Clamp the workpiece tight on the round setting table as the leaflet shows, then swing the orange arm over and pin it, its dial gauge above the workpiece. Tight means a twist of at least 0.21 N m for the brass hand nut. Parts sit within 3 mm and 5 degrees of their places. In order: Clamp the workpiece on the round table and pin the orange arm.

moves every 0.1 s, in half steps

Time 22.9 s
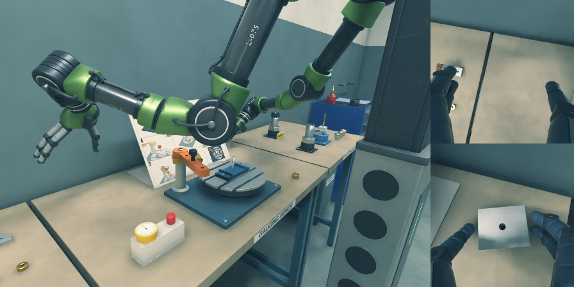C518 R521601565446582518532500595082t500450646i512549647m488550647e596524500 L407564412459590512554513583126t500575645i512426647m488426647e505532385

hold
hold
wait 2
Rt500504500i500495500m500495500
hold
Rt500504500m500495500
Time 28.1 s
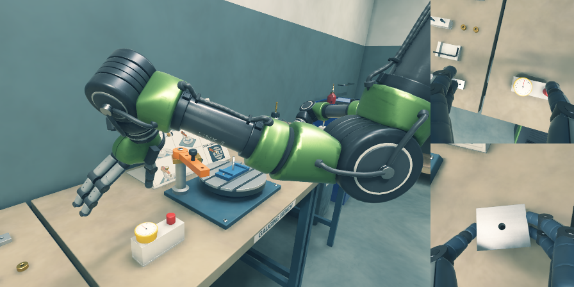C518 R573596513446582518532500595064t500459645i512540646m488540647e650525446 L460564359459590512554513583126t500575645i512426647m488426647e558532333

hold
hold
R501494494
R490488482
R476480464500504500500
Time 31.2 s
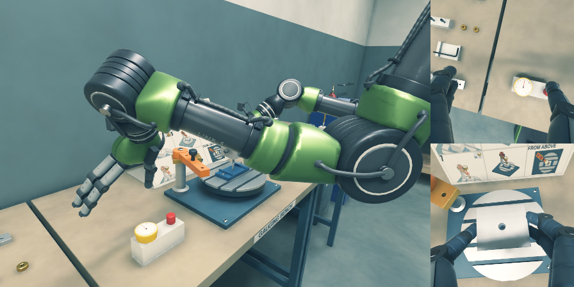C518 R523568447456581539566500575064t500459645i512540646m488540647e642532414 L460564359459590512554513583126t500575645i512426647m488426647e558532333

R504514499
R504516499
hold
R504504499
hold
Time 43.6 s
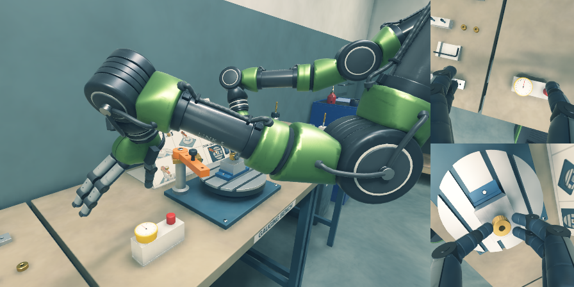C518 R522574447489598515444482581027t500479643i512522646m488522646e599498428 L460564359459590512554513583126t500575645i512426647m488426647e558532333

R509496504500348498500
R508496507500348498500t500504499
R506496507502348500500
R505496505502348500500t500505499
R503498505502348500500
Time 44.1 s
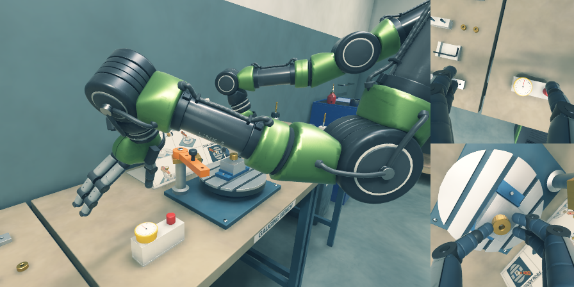C518 R523574448482598497402482489026t500479643i512522646m488522646e596495425 L460564359459590512554513583126t500575645i512426647m488426647e558532333

R501496506502348500500t500505499 L502498500
R499498504502348502500
R498498502502348502500
R498498502503348504500
R498500500503348504500
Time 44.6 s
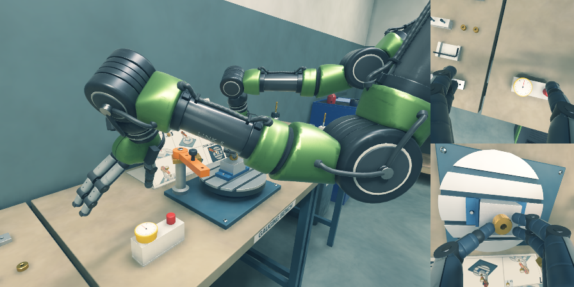C518 R522574448493598483453481414024t500481642i512522646m488522646e603504422 L460564359459590512554513583126t500575645i512426647m488426647e558532333

R498502500503348504500
R496504499503356504500
R496504499503370504500
R498502498501400506500
R500500500501440506500
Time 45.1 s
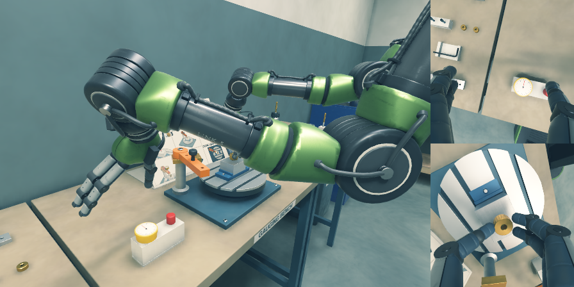C518 R522575448512598485553481418024t500481642i512522646m488522646e609511421 L460564359459590512554513583126t500575645i512426647m488426647e558532333

R500498500501472504500t500502500
hold
Rt500501500
hold
Rt500500499
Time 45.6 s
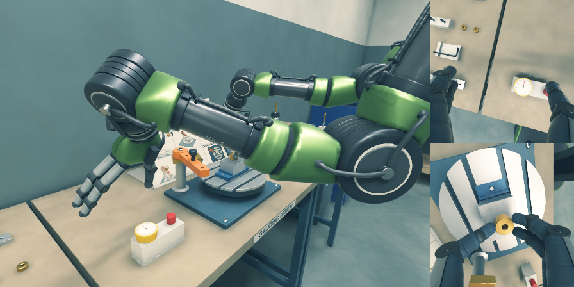C518 R522575448512598487563482425023t500482643i512522646m488522646e610512421 L460564359459590512554513583126t500575645i512426647m488426647e558532333

hold
Rt500494503i500498501m500498501
R504498499500502502500t500493504i500497501m500497501
R504498499500506502500t500494503i500496501m500496501
R504498499500508502500i500495500m500495500
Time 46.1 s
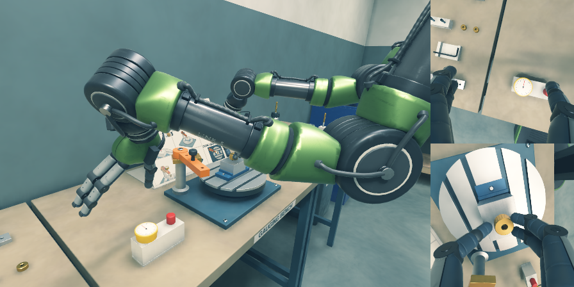C518 R522575448511599487563483424027t500476645i512520647m488520647e611513420 L460564359459590512554513583126t500575645i512426647m488426647e558532333

R504498499498510500500i500494500m500494500
R504498499500512500500t500504499i500497499m500497499
R502498502500522500500t500511497i500493497m500493497
R504498501500558500500t500519493i500487494m500488494
R504498501500598500500t500521491i500484493m500484493
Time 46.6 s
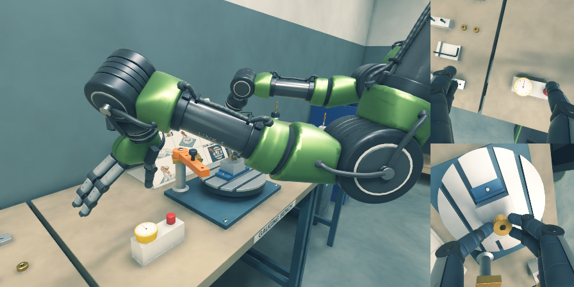C518 R522575448509598485550482415018t500480644i512516646m488515646e610512420 L460564359459590512554513583126t500575645i512426647m488426647e558532333

R506498501500628500500t500519492
R506498501500642500500t500519492i500483494m500484494
R506496501502646500500
R506496499502648500500i500483493
R506496499502648498500
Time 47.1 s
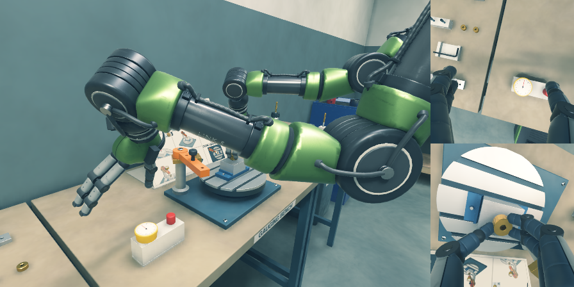C518 R522575448492598484459482411017t500481644i512516646m488515646e603505421 L460564359459590512554513583126t500575645i512426647m488426647e558532333

R505496497500650498500
R505496497500648498500
R505496495500648500500
R503496495498648500500
R503496495498648500500
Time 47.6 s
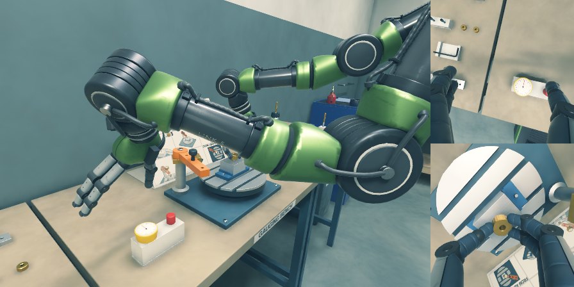C518 R523575448482598498403482481017t500481644i512515646m488514646e596495425 L460564359459590512554513583126t500575645i512426647m488426647e558532333

R503496495496650501500
R501496494496650501500
R499496494496650501500
R499496494498648500500
R497496496498648502500
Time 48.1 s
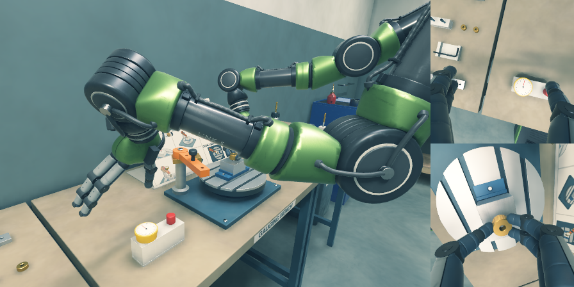C518 R523575448491598516444482581017t500481644i512515646m488514646e599497428 L460564359459590512554513583126t500575645i512426647m488426647e558532333

R497496496498648502500
R495496497497650505500
R496496499497650505500
R496496501499650504500
R496496501498648502500
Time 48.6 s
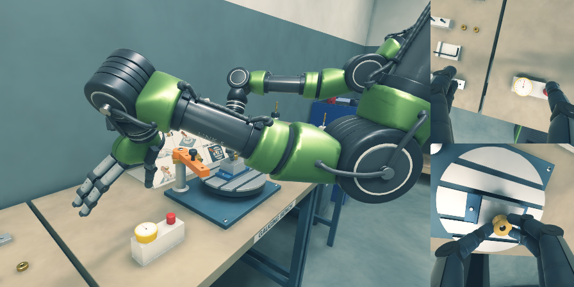C518 R522575448509598516544482588017t500481644i512515646m488515646e607507427 L460564359459590512554513583126t500575645i512426647m488426647e558532333

R496496501500648502500
R496496503501646504500
R496496503501634504500
R498496502501614504500
R498496502501576504500
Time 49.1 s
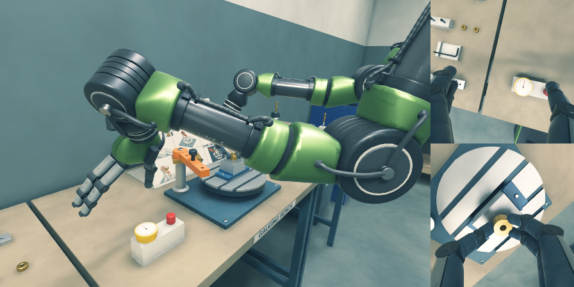C518 R522575448518598503596482520017t500481644i512515646m488515646e612513423 L460564359459590512554513583126t500575645i512426647m488426647e558532333

R498496502500542502500
hold
R500496500t500518493m500483492
R500496500502500500500
hold
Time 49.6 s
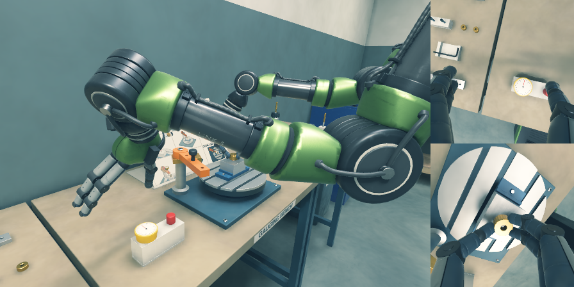C518 R522575448517599498598483494017t500482643i512516646m488516646e613514423 L460564359459590512554513583126t500575645i512426647m488426647e558532333

hold
R502496500500494500500t500509497i500491497m500491497
R502494500500490500500t500499500i500499500m500499500
R502492500500486500500t500498500i500501500m500501500
R502492500500478500500t500497500i500502500m500502500
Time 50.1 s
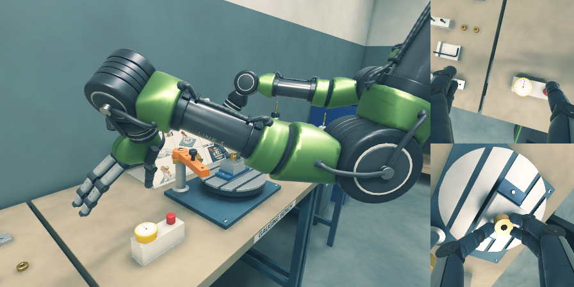C518 R522575448517599499599483498021t500481644i512519647m488518647e613514423 L460564359459590512554513583126t500575645i512426647m488426647e558532333

R504492499500450500500t500497500i500503499m500503499
R506496499500418500500t500495500i500505499m500506499
R507498496500386500500t500496501i500506499m500507499
R507500496500366500500t500497501i500504500m500505500
R505498495498356500500t500498501
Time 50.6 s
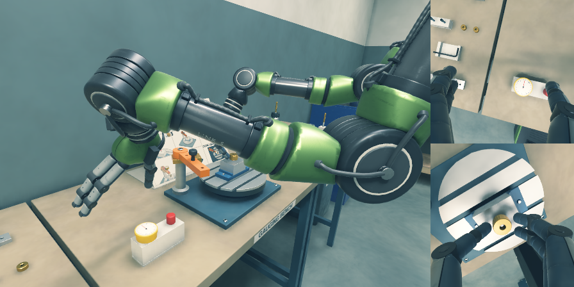C518 R522574448515598510583482552033t500475644i512525646m488525646e611512425 L460564359459590512554513583126t500575645i512426647m488426647e558532333

R505498495498350500500
R505496497498348500500t500499501
R507496496498348500500
R508496498498350500500
R508496498498350500500
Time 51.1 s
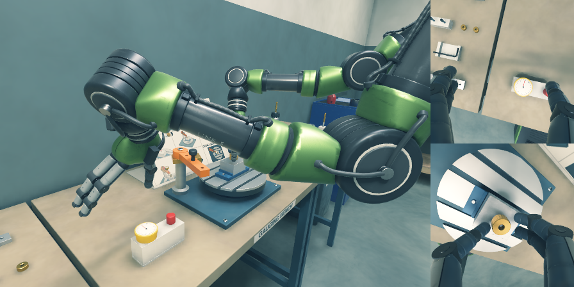C518 R522574448500598519504481598035t500474646i512525646m488526646e604504427 L460564359459590512554513583126t500575645i512426647m488426647e558532333

R508496498498350498500
R508496498500348498500
R508496498500348498500
R508498500500348498500
R508496500500350498500
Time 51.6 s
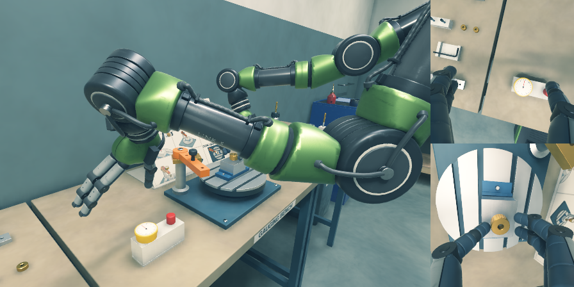C518 R522575448483598508411481541035t500474646i512525646m488526646e597495427 L460564359459590512554513583126t500575645i512426647m488426647e558532333

R508496500500350498500
R506496501502348498500
R507498503502348500500
R505498503502348500500
R505498503502350500500
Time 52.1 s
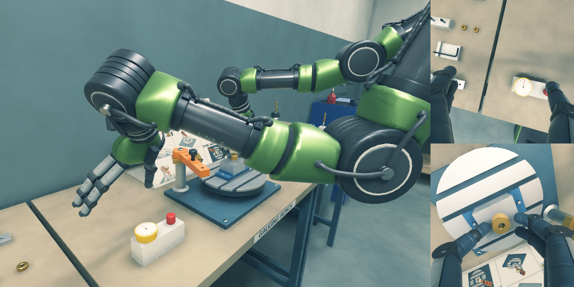C518 R522575448485598488422481441035t500474646i512525646m488526646e600500423 L460564359459590512554513583126t500575645i512426647m488426647e558532333

R502498502502348500500
R502498502504348499500
R502500502504348501500
R502504502502352502500
R500504502502364502500
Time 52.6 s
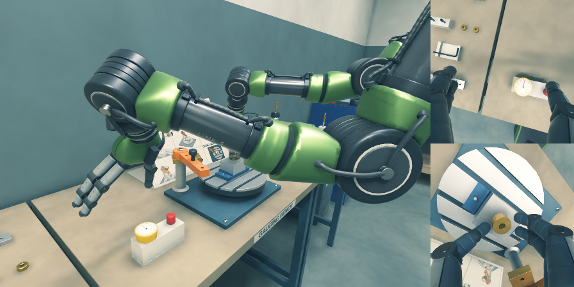C518 R522575448501598482505482402035t500474646i512525646m488526646e607510420 L460564359459590512554513583126t500575645i512426647m488426647e558532333

R500500502502384502500
R500498502502422502500
R502498502500458502500
hold
R504498499
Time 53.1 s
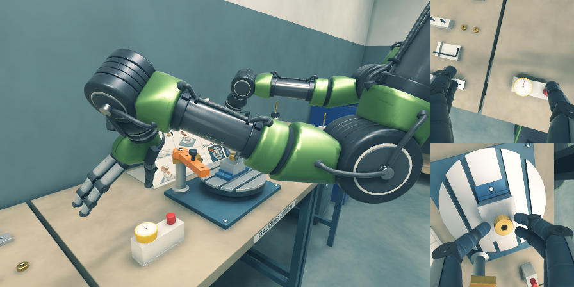C518 R522575449511598487563482424035t500474646i512525646m488526646e611513421 L460564359459590512554513583126t500575645i512426647m488426647e558532333

hold
hold
R504498499500504500500t500509500i500493501m500493501
R504498499500506500500t500511500i500489501m500489501
R504498499500508500500t500506500i500490500m500489500
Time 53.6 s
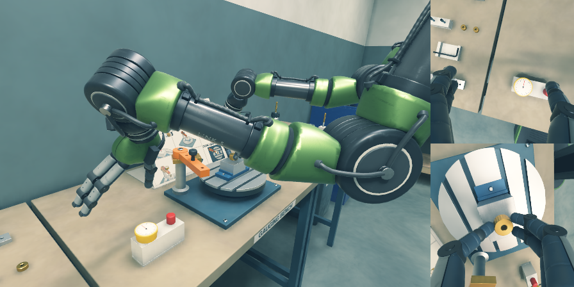C518 R522575448511598486562482424022t500480646i512519647m488519647e611513421 L460564359459590512554513583126t500575645i512426647m488426647e558532333

R504498499500510500500t500501500m500494500
R504498499500512502500t500506498i500497498m500497498
R504498499500522502500t500513495i500493497m500493497
R504498501500558500500t500517493i500490496m500490496
R506498501500598500500
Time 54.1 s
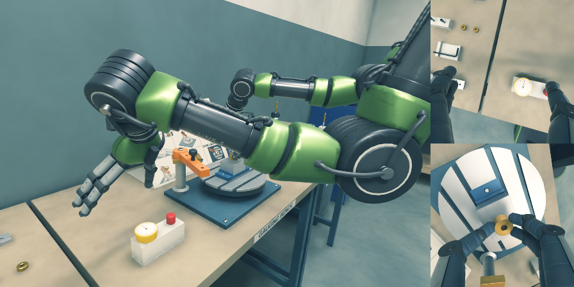C518 R522575449508598484545482412019t500482645i512517647m488518647e610512420 L460564359459590512554513583126t500575645i512426647m488426647e558532333

R508498498500628500500t500516494i500489496m500489496
R508498498500642500500t500516494i500488496m500488496
R508496498500648500500t500517493m500488495
R507496496500650498500
R507496496500650498500
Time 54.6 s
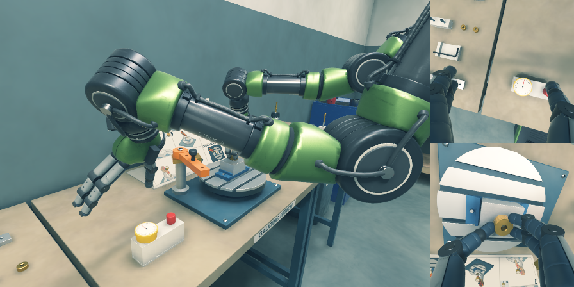C518 R523575448490598484450481416018t500482645i512517646m488517646e604506421 L460564359459590512554513583126t500575645i512426647m488426647e558532333

R505496497500650498500
R505496495500648498500
R503496495500648498500i500488496m500488496
R503496495500648498500t500518493
R501496496498650498500
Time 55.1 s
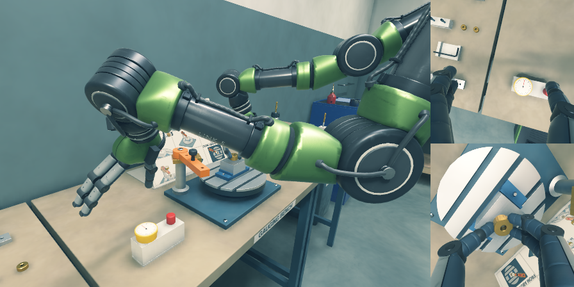C518 R523575448482598499402482491018t500481645i512516646m488517646e597496425 L460564359459590512554513583126t500575645i512426647m488426647e558532333

R501496496498650498500
R499496496498650500500
R500496498498650500500
R500496498498650502500
R498496500498650502500
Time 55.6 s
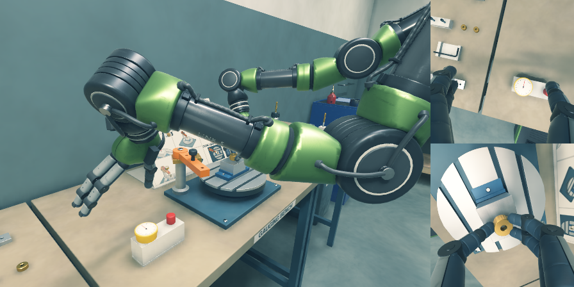C518 R523575447492598517453482586018t500482645i512516646m488517646e599497428 L460564359459590512554513583126t500575645i512426647m488426647e558532333

R498496500498650502500
R498496500496650503500
R498496502496650503500
R498496502498650502500
R499496504498650502500
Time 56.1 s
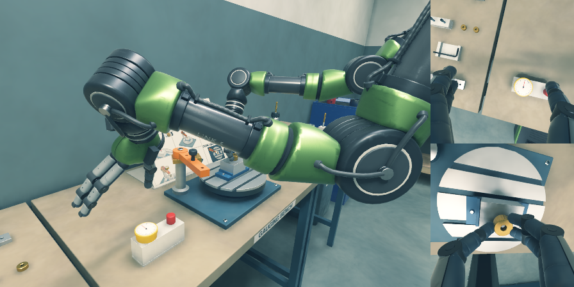C518 R522575447511598515552482583018t500482645i512516646m488517646e607507427 L460564359459590512554513583126t500575645i512426647m488426647e558532333

R501496504501650504500
R501496504501648504500
R503498504501634504500t500517494i500489496m500489496
R503498504501616504500
R503496504500578502500
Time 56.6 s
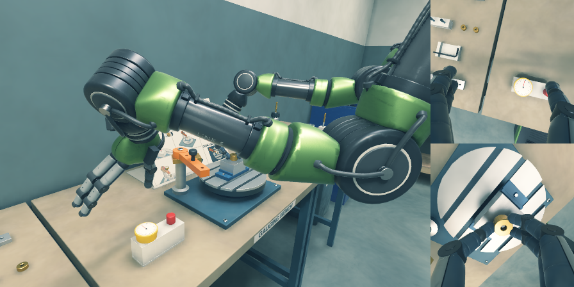C518 R522576448518598501598482506018t500482645i512516646m488517646e612513423 L460564359459590512554513583126t500575645i512426647m488426647e558532333

R502496502500542502500
hold
hold
hold
Rt500516494i500490496
Rt500508497i500495498m500494498
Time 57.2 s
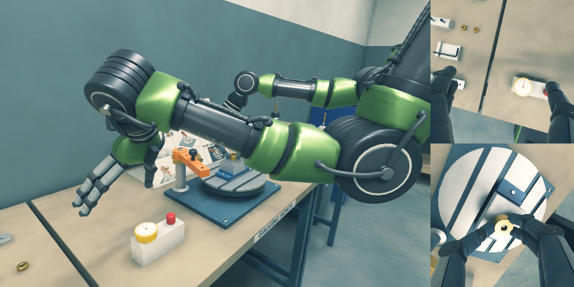C518 R522575448517599499598483495018t500482645i512517647m488517647e613514423 L460564359459590512554513583126t500575645i512426647m488426647e558532333

R504496499500494500500t500499500i500499500m500499500
R504496499500490500500t500498500i500501500m500501500
R504492499500486500500t500498500i500502500m500503500
R504492499500468500500t500497500i500504500m500504500
R504494497500436500500t500494500i500507500m500506500
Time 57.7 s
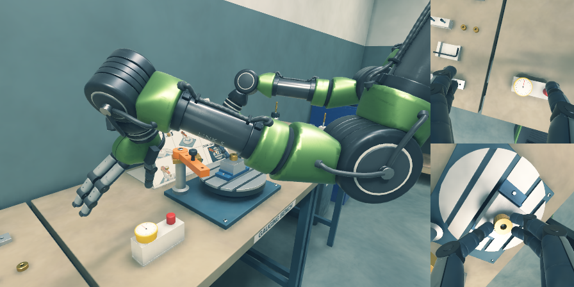C518 R522575448517599501598483507026t500478645i512520647m488521647e613514423 L460564359459590512554513583126t500575645i512426647m488426647e558532333

R505498497502402500500
R505498497500376500500
R505496497500360500500
R505496497498352502500
R505498497498348502500
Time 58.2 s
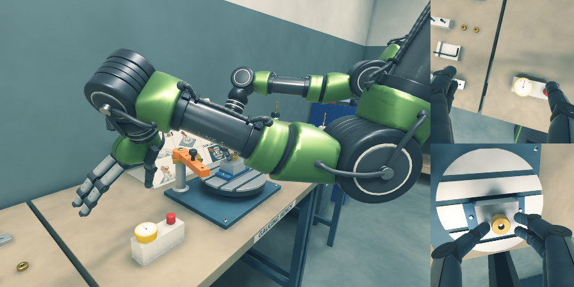C518 R522575448510598516555481582035t500473646i512526647m488525647e609510426 L460564359459590512554513583126t500575645i512426647m488426647e558532333

R505498497498348500500
R505498497498348500500
R505496497498350498500
R508496498498350498500
R508496498498350498500
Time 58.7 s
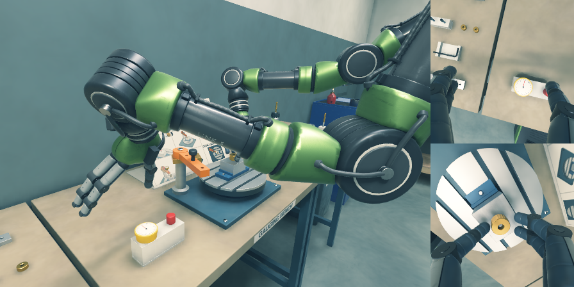C518 R522575448493598517463481591035t500473646i512526647m488525647e601500428 L460564359459590512554513583126t500575645i512426647m488426647e558532333

R508496498500348498500
R508496500500348498500
R508496500500348498500
R509496502500350498500
R506496501500350498500
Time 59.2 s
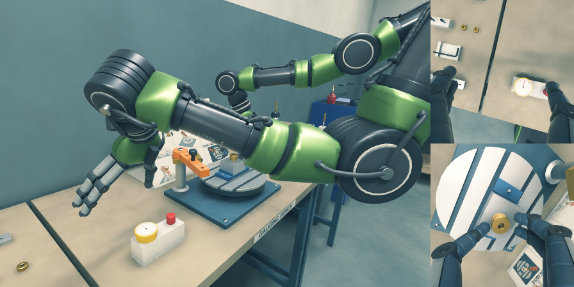C518 R522575448481598500402481500035t500473646i512526647m488525647e597495426 L460564359459590512554513583126t500575645i512426647m488426647e558532333

R506496501502348500500
R505496503502348500500
R505498503502348500500
R504498501504348499500
R502498502504348499500
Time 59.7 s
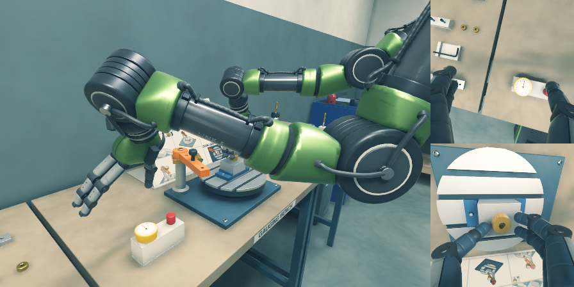C518 R522575448491598483454481413035t500473646i512526647m488525647e602503422 L460564359459590512554513583126t500575645i512426647m488426647e558532333

R502500502502350500500
R500502502502350502500
R500504502502358502500
R502502502502370502500
R502500502502402502500
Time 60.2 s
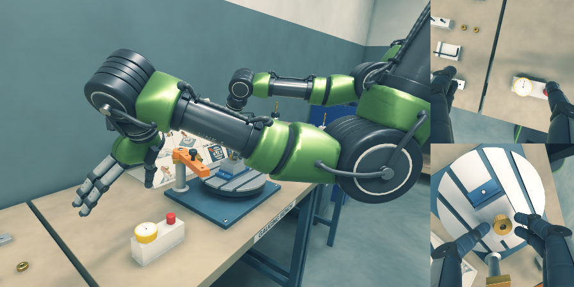C518 R522575448509598484549482415035t500473646i512526647m488525647e609511420 L460564359459590512554513583126t500575645i512426647m488426647e558532333

R502498502503440504500
hold
R502498500
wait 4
R504498499
R505498497
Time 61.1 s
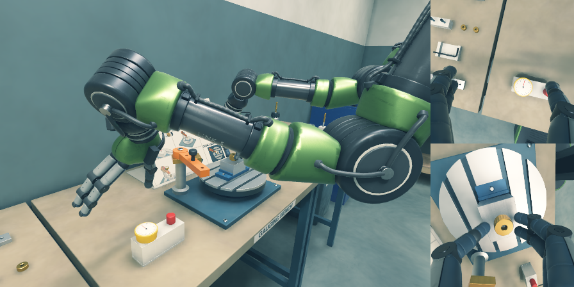C518 R522575449511599487564483425035t500473646i512526647m488525647e611513420 L460564359459590512554513583126t500575645i512426647m488426647e558532333

hold
hold
hold
hold
R502498502498502498500t500509500i500491500m500491500
R502496502498506498500t500503499i500497499m500497499
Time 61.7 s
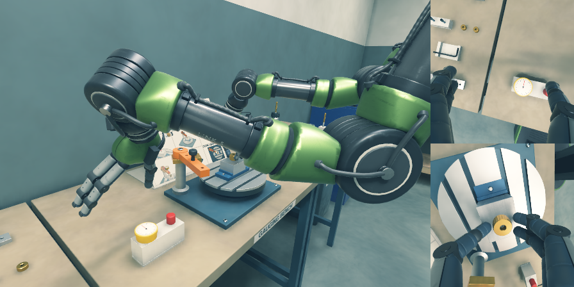C518 R522575448511599487563483424032t500475646i512524647m488524647e611513420 L460564359459590512554513583126t500575645i512426647m488426647e558532333

R502496502500508498500t500510497i500491498m500491498
R504498501500510500500t500505500i500494500m500494500
R504498501500512500500t500500501i500496500m500499500
R504498501500522500500t500502499i500498499m500497499
R506500501500558500500t500512495i500492496m500490496
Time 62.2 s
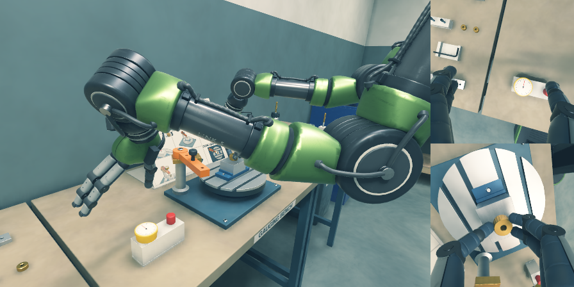C518 R522575448510598485554482418021t500480645i512518646m488519647e611513421 L460564359459590512554513583126t500575645i512426647m488426647e558532333

R506498501500598500500t500520491i500486494m500484494
R506498501500628500500t500520491i500486495m500484494
R506496501502642500500t500520491i500486495m500483493
R508496498502646500500
R508496498502648498500t500519492i500485495
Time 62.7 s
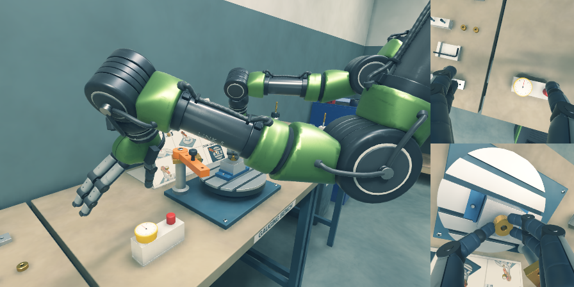C518 R523576448494598483469482407017t500482643i512516645m488517646e605507421 L460564359459590512554513583126t500575645i512426647m488426647e558532333

R506496499502648498500
R505496497500648498500
R505496497500648498500
R504496497500648498500
R504496497500650498500
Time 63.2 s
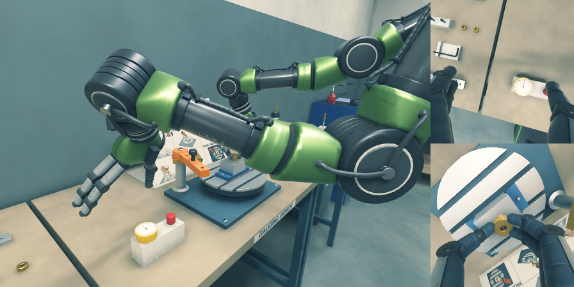C518 R523576448482598497403482481017t500482644i512516646m488517646e598497424 L460564359459590512554513583126t500575645i512426647m488426647e558532333

R504496497500650498500
R502496498498650498500
R502496498498648500500
R502496498498648500500
R500496500498648500500
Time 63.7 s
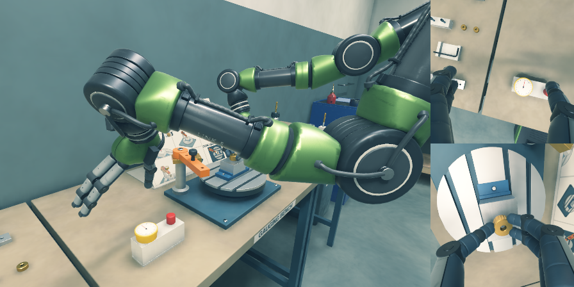C518 R523576447488598513428482568017t500482644i512515646m488517646e597495428 L460564359459590512554513583126t500575645i512426647m488426647e558532333

R500496500498650500500
R500496500498650502500
R500496502498650502500
R500496502498650502500
R500496502498650502500
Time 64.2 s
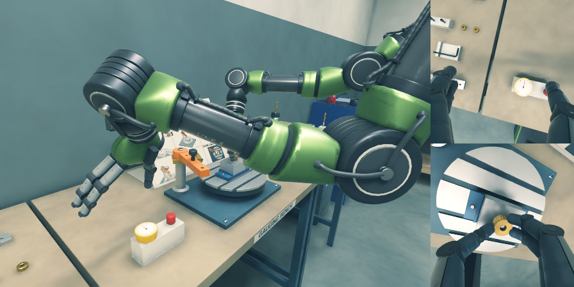C518 R522576447508598517534482592017t500482644i512515646m488516646e605505427 L460564359459590512554513583126t500575645i512426647m488426647e558532333

R501498504500650502500
R501496504501648504500
R503498504501646504500
R503498504501634504500
R503496504501616504500
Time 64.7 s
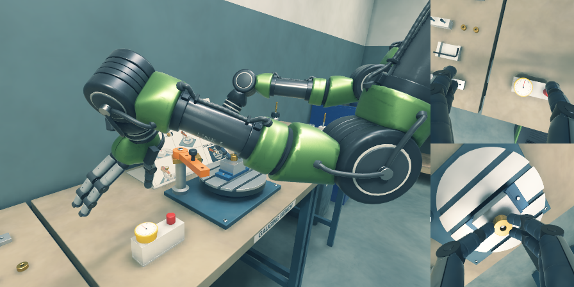C518 R522576448518598504594482528017t500482644i512515646m488516646e612513424 L460564359459590512554513583126t500575645i512426647m488426647e558532333

R502496502501578504500
R502496502502542502500
hold
hold
hold
